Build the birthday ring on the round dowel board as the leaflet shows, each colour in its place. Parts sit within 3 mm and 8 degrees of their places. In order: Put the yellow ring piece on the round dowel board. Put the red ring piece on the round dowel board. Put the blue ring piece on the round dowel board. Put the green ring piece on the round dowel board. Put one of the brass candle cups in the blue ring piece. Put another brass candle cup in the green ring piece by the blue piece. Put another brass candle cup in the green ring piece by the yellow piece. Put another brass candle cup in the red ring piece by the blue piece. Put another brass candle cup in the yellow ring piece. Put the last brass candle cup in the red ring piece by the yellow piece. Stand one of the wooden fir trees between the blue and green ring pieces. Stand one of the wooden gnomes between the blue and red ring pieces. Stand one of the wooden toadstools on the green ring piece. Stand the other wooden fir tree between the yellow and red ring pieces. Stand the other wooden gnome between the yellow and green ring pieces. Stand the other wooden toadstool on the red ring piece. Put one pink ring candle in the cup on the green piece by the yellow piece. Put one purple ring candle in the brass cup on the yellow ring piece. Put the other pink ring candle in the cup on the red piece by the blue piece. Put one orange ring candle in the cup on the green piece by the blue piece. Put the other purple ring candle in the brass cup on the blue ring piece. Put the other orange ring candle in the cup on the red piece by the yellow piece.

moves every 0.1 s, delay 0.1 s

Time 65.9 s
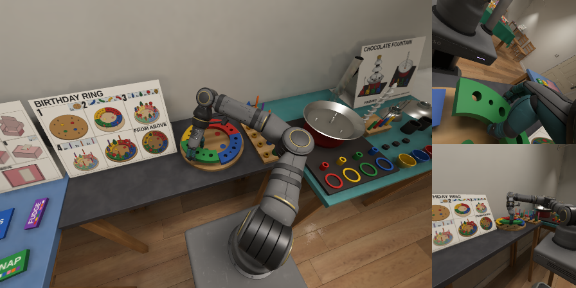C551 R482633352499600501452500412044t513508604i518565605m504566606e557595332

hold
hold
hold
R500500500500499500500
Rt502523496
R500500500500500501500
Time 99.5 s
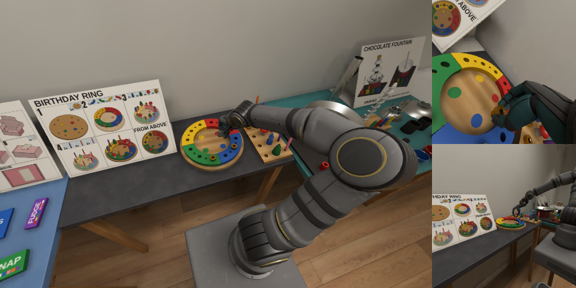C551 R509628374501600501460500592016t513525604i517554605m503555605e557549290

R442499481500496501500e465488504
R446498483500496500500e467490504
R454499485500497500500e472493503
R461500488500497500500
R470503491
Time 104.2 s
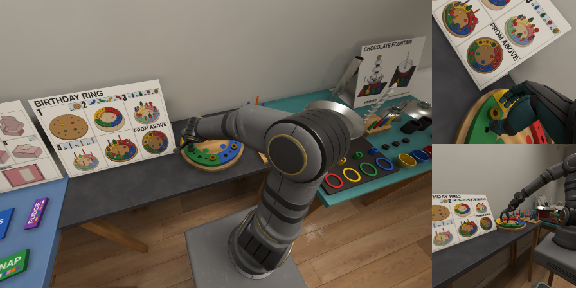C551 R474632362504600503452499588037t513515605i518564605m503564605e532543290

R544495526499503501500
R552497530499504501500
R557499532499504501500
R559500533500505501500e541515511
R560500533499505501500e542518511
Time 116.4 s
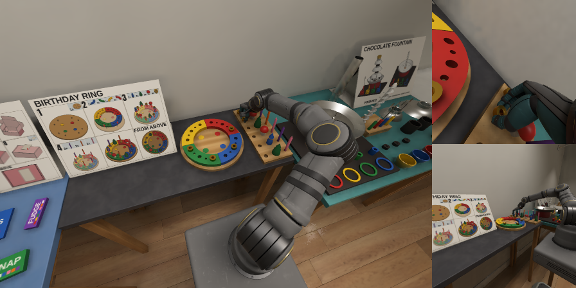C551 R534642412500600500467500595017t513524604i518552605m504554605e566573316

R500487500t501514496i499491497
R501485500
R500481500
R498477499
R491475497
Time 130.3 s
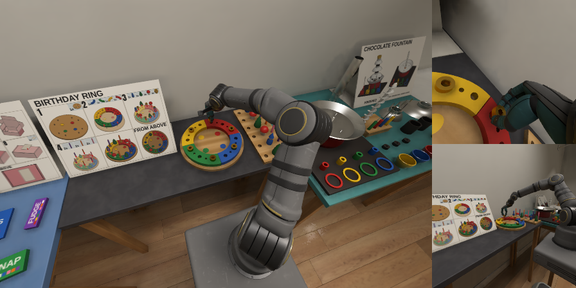C551 R494632402502600500467500594018t513523605i518553605m504553605e545559317

R500506501
R500507501
R500507500
R500508500
R500507500
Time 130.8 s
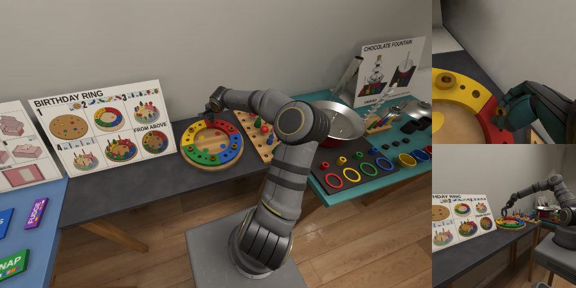C551 R494635403502600500467500594018t513523605i518553605m504553605e545560318

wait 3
R501501500t500505499i500498500m500498499
Rt500499500i500499500m500499500
Ri500501500m500501500
Rt500498500i500502500m500502500
R500500500t500498500i500503500m500503500
Rt500497500i500503500m500503500
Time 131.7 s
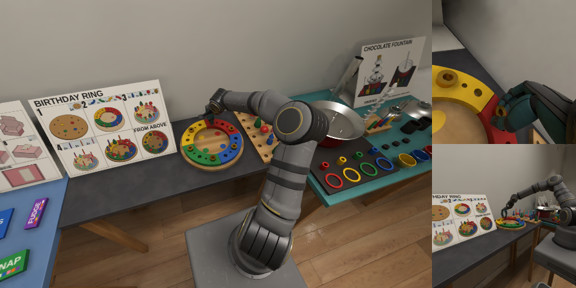C551 R494637403502600500467500594021t513521605i518555605m504555605e545560318

Rt500491500i500510500m500509500
Rt499490500i500511500
Ri499511500
Rt500499500i499508500m500503500
Rt500502500i500502500m500502500
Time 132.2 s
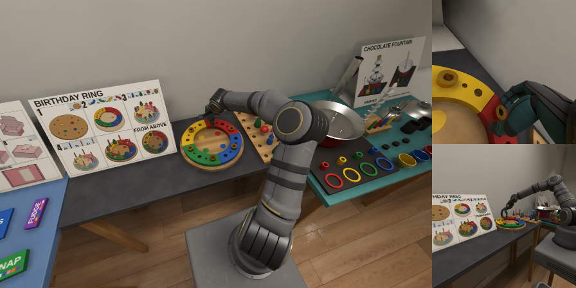C551 R494637403502600500467500594041t513512605i518567605m504563605e544560318

Ri500497500
Rm500502500
Ri500497500
hold
Rm499500500
Rm500499500
hold
R500497500
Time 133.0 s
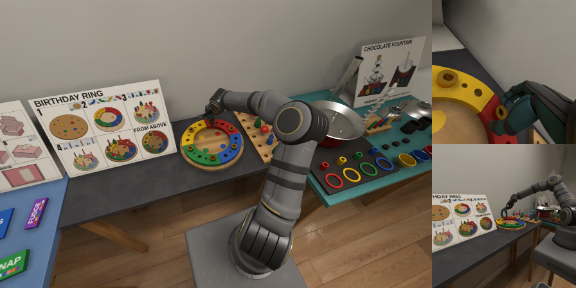C551 R494637403502600500467500594039t513514605i517565605m503565605e544560318

R500493500
R501486499501501500500i500499500
R503479498
R511478492500504500500
R523482484500509500500
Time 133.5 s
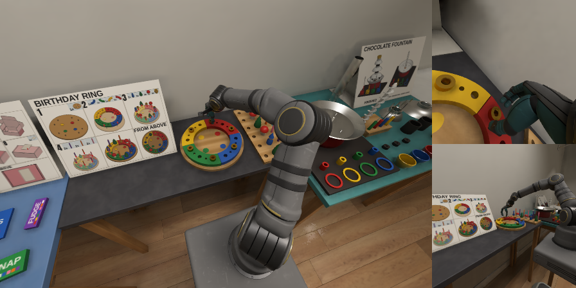C551 R494632402502600501468500595038t513514605i517565605m504565605e545559316

R535488475500514500500t500499500i500501500m500501500e503476465
R545492469500517500500
R550494466499519501500
R553496465499520501500t500499500i500501500
R549497467499519501500t500499500i500501500m500501500
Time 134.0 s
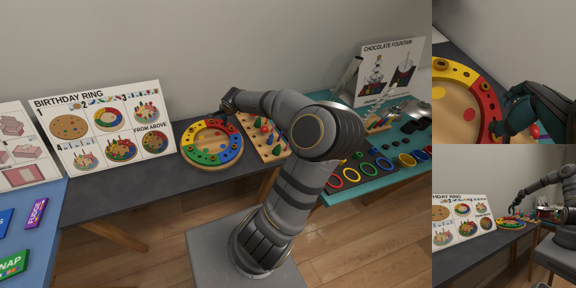C551 R511627391502600501489499599040t513513605i517565605m504566605e545549301

R541498471499516500500
R533498475499513500500
R528497478499511500500e461490473
R528499478499511500500t500499500i500501500m500501500
R528498480499511499500
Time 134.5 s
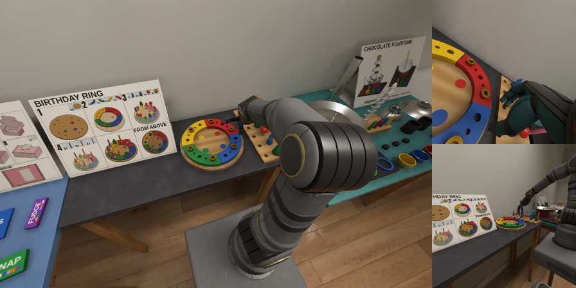C551 R527626379501600500511500599041t513512605i517566605m504567605e535542285

R529496480500511500500
R530494480500511500500t500499500i500501500
R536492475501514501500
R542493472500516501500
R534494477500513501500
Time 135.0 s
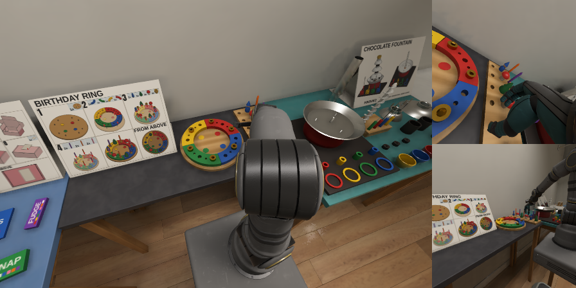C551 R541624370501600500529499596043t513511605i518567605m504567605e518541277

R519497487499508500500e498500492
Re506499495
R504500498t500499500m500501500
R516499492500505500500e506499494
R531498485500510500500e503500494
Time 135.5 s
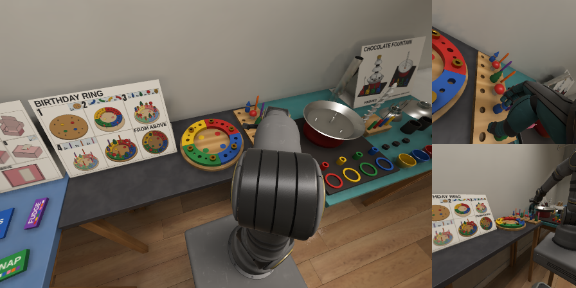C551 R547623365500600500538500593044t513511605i518567605m504568605e517541273

R540502488500510500500
R540507497
R529519504
R517528505500501500500
R507534502
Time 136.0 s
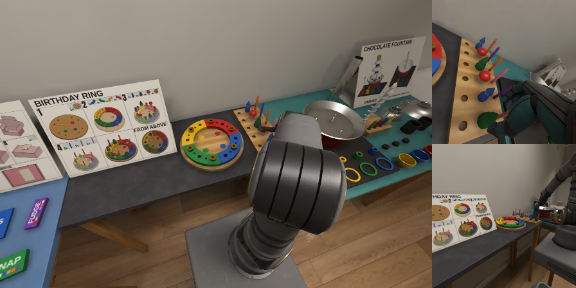C551 R562626362500600500546500589045t513511605i518567605m504568605e522541275

R503533501
R501528500
R500522500
R499516500
R499512500
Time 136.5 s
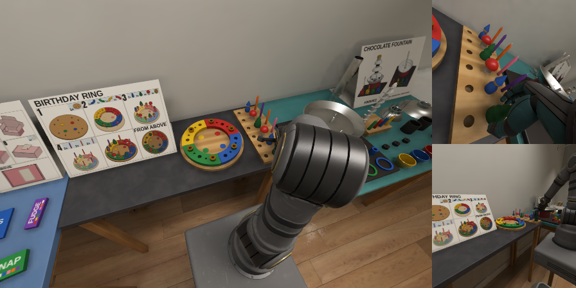C551 R563639362500600500547500588045t513511605i518567605m504568605e531541282

R499507500
R499504500
R500501500
Rt500503500i500497500m500497500
Rt500505500i500495500m500495500
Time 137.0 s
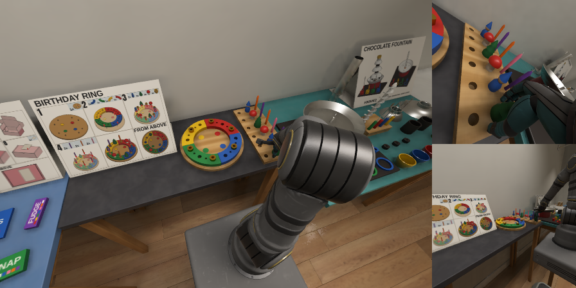C551 R563641362500600500547500588045t513511605i518567605m504568605e533541283

Rt500505500m500495500
Rt500505500i500496500m500495500
Rt500504500i500496500m500495500
Rt500504500i500496500m500495500
Rt500504500i500496500m500495500
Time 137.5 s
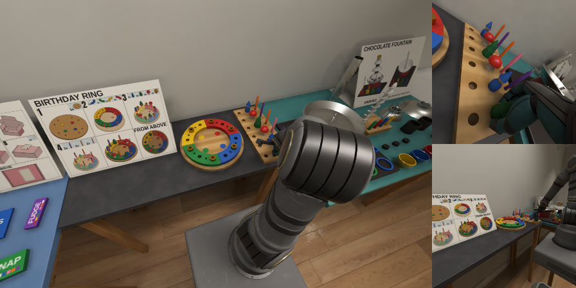C551 R563641362500600500547500588031t513517605i517561605m504561605e533541283

Rt500500499i500496500m500501500
Rt500505499i500498500m500499499
Rt501511498i500496499m500497499
Rt501516497i500493498m500495499
Rt501512498i500494498m500496499
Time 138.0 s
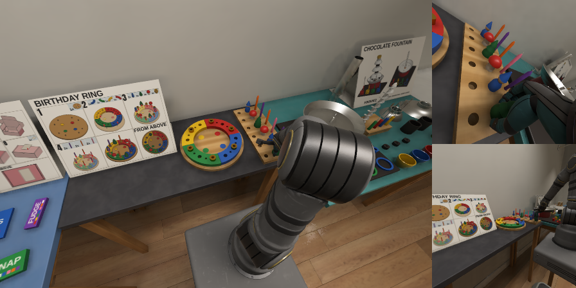C551 R563641362500600500547500588029t513518604i518559605m504560605e533541283

Rt501512497i500493498m500495498
hold
Ri499492498
hold
R500499500t500513497m500495499
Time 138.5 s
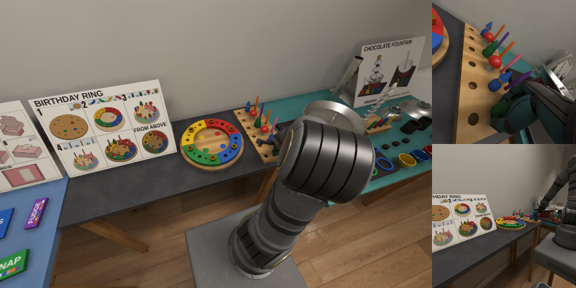C551 R563641362500600500547500588028t513519604i518559605m503559605e533541283

R501496500
R501492500
R501488500t501514497
R500485501
R499481501
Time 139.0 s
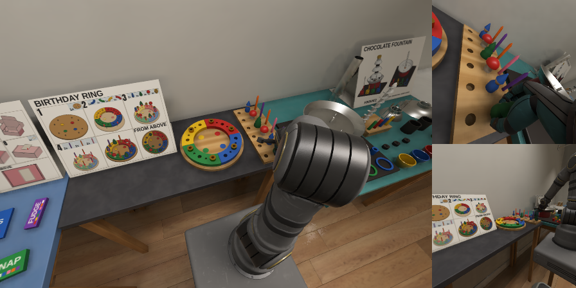C551 R563638362500600500547500588027t513519604i517559605m503559605e531541282

R496478501e479499490
R487477498
R478480494500498500500
R469486493500492500500
R466491494500486500500
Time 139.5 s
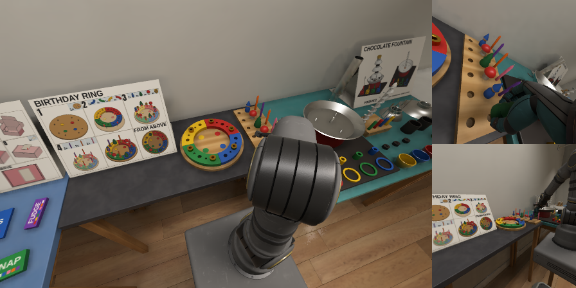C551 R559630361500600500546499589027t513519604i517559605m503559605e522541277

R466496496500481501500
R468498496500479501500
R469499496500477501500
R469499495500477500500
R469500496500476500500
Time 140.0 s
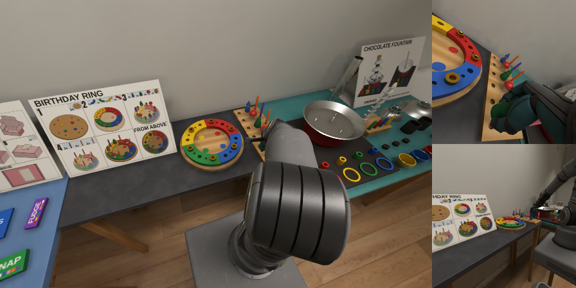C551 R544628358500600501519499598027t513519604i517559605m503559605e520541269

R470500497500477501500
R470500498500477501500
R469500499500477501500
R469500498500476500500
R469500496500476500500t500513497i500492498m501494498
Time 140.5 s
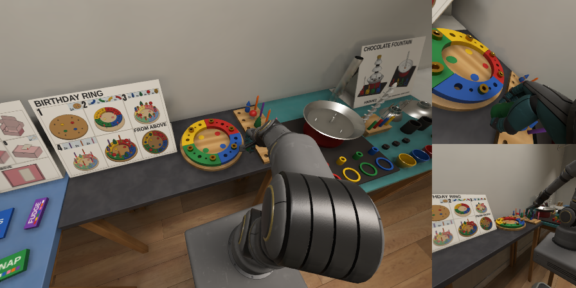C551 R531628357499600501485499599027t513519604i517559605m503559605e524541265

R469499495500476500500
R469499496500477501500
R469499497500477501500
R470500497500477501500
R472503497500479501500
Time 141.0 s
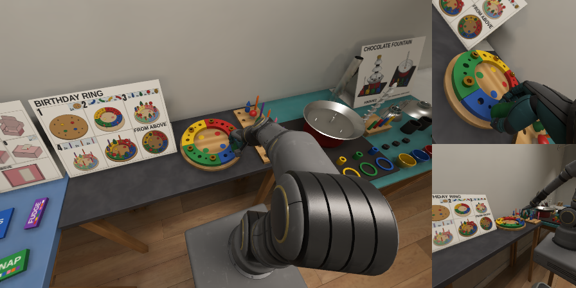C551 R518628355499600501452499587027t512519604i518559605m504559605e527541266

R476507498500482501500
R484510498500488500500
R491511499500493500500
hold
hold
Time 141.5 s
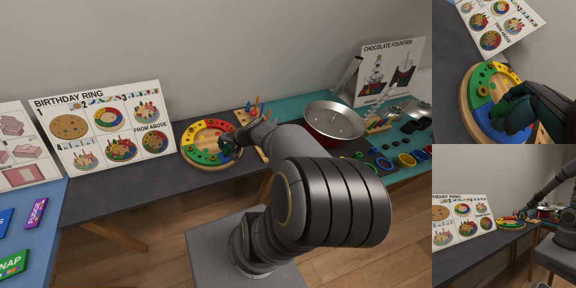C551 R510631354499600501434499575027t512519604i518559605m504559605e528541270

R501501501
hold
hold
R499501501501500498500
R498502502502500497500
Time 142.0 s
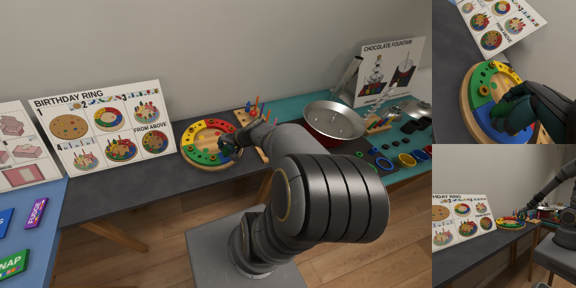C551 R510632354499600501434499575027t512519604i518559605m504559605e528541271

R498503502502500497500
R499504502
R500505501
R500505501
R501506501
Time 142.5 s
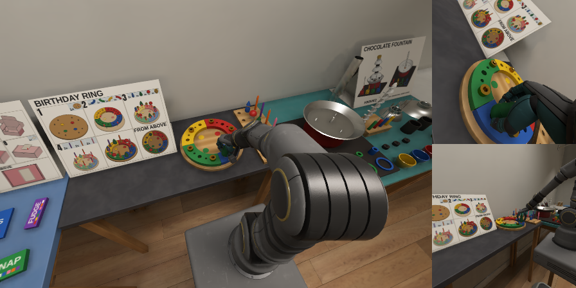C551 R509633354502600503434499575027t512519604i518559605m504559605e528540272

R501508501
R501508501
R500508501
hold
hold
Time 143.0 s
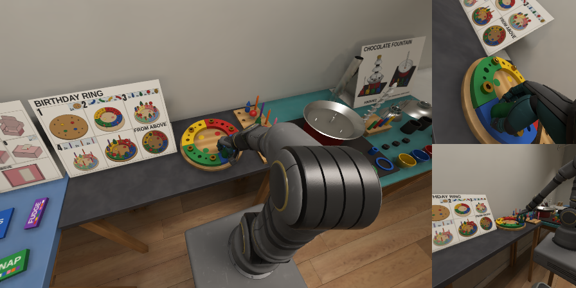C551 R509636354502600503434499575027t512519604i518559605m504559605e528540274

hold
Rt501510498i500494499m500495499
Rt500503500i500498500m500498500
Rt500499500i500501500m500501500
Rt500499500i500501500m500501500
R501501501t500499500i500502500m500502500
Rt500498500i500502500m500503500
Rt500494500i500506500m500507500
Rt500494500i500509500m500508500
Ri499510500m500508500
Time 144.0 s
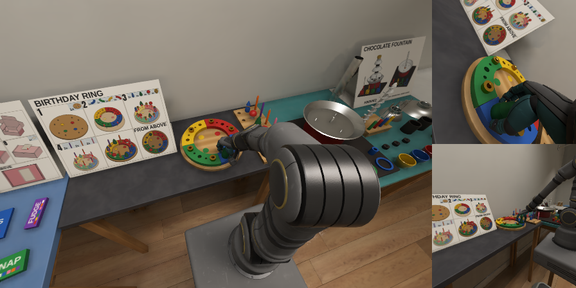C551 R509637355502600503434499575033t512516605i518561605m503562605e528540275

Ri499508500
Ri500502500m500501500
Ri500498500m500498500
Ri500497500
hold
hold
